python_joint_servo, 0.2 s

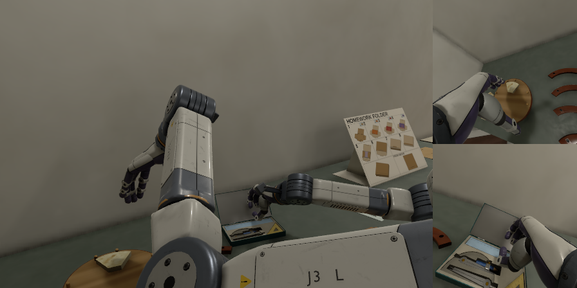R joints 10 35 -17 101 -12 -61 78, 605 -375 816, 45 -2 -89, 66 -67 35, 10, tips 18 29 107, 17 64 108, 6 43 74, -9 40 66, -22 39 59. L joints 67 8 -52 84 28 -97 50, 649 6 1016, 0 0 -100, -100 0 0, 96, tips 15 12 123, 21 -106 124, 4 -106 125, -13 -107 122, -28 -104 102. Torso joints 690. Base. Camera 232 476 1296, 48 -84 -26, -87 -49 -4
right.servo_j([0.169, 0.608, -0.296, 1.770, -0.205, -1.073, 1.363])
right.gripper.move(0.010)
right.move_thumb(0.018, 0.029, 0.107)
right.move_index(0.017, 0.064, 0.108)
right.move_middle(0.006, 0.043, 0.074)
right.move_ring(-0.009, 0.040, 0.066)
right.move_little(-0.022, 0.039, 0.059)
left.servo_j([1.163, 0.145, -0.903, 1.467, 0.489, -1.689, 0.869])
left.gripper.move(0.096)
left.move_thumb(0.015, 0.012, 0.123)
left.move_index(0.021, -0.106, 0.124)
left.move_middle(0.004, -0.106, 0.125)
left.move_ring(-0.013, -0.107, 0.122)
left.move_little(-0.028, -0.104, 0.102)
torso.move(0.690)
base.move(0.000, 0.000, 0.000)

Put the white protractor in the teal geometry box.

right.servo_j([0.109, 0.639, -0.218, 1.892, -0.173, -1.239, 1.387])
right.gripper.move(0.006)
right.move_thumb(0.018, 0.032, 0.105)
right.move_index(0.018, 0.058, 0.105)
right.move_middle(0.006, 0.043, 0.073)
right.move_ring(-0.009, 0.040, 0.065)
right.move_little(-0.022, 0.039, 0.058)
